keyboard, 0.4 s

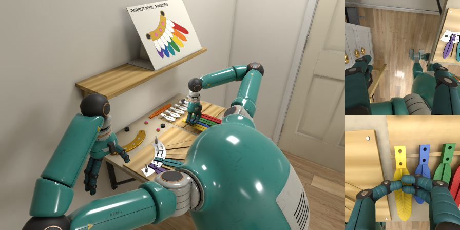R 100 740 1089, -3 100 0, 60 1 80, 0, tips 0 -8 130, 12 7 131, -12 7 131. L -203 539 530, 0 100 0, 58 0 82, 126, tips 0 75 145, 12 -74 147, -12 -74 147. Base. Camera 774, -1 53 85, 100 2 0

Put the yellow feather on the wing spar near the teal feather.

R> r3
